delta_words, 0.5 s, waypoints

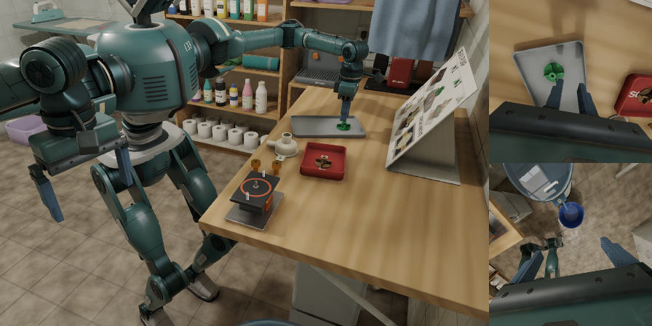R -244 345 446, 0 100 0, -65 0 -76, 110. L 328 492 1054, 0 100 -1, -41 -1 -91, 28. Base. Camera 560, 0 54 84, 100 0 0

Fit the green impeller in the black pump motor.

R down 1 tipaway 0 L right 17 down 3 away 35 ccw 1 B500500500
